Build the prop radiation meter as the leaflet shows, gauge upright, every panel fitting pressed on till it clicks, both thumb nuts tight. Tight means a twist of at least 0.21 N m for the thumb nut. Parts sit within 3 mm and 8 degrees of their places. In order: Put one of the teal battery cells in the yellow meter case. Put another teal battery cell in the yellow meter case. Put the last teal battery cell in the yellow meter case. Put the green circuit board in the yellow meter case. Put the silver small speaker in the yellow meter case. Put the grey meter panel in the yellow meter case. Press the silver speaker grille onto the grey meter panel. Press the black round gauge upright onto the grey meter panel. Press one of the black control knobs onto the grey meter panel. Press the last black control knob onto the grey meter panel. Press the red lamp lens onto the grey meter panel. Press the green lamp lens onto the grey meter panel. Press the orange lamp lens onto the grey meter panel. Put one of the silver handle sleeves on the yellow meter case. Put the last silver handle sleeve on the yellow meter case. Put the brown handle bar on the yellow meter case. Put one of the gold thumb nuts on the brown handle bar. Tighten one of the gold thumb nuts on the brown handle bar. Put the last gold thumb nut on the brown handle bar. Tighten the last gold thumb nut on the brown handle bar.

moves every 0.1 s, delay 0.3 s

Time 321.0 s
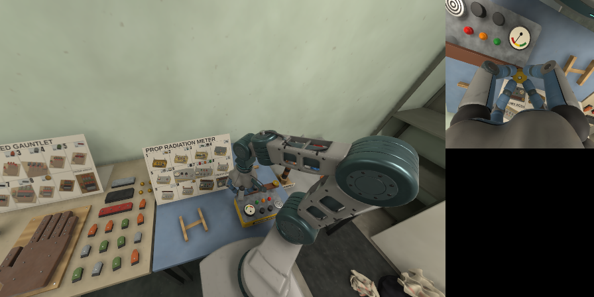C543 R519644337500600500403500525025t500479657i522500657m500522657r478500657e567552290

R500505500500556500500
R500505500500556500500
R500505500500556500500
R500504500500556500500
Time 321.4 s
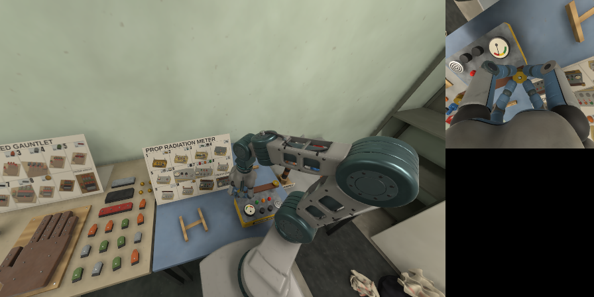C543 R519645337500600500452500588024t500479657i522500657m500522657r478500657e567552290

R500504500500556500500e501498501
R500505500500556500500e500497501
R501504500500556501500e500499500
R501504500500556500500e500500499
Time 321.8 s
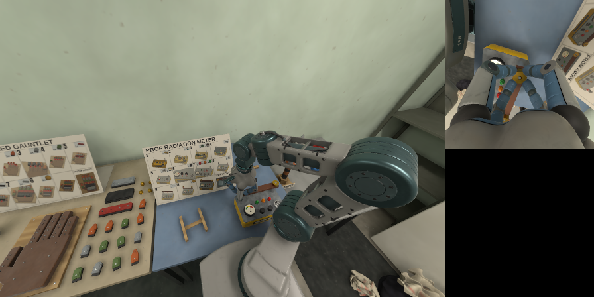C543 R519645337500600500532500595024t500479657i522500657m500522657r478500657e566553290

R500504500500557500500e500499499
R500504500500556500500
R500504500500556500500
R500504500500554500500
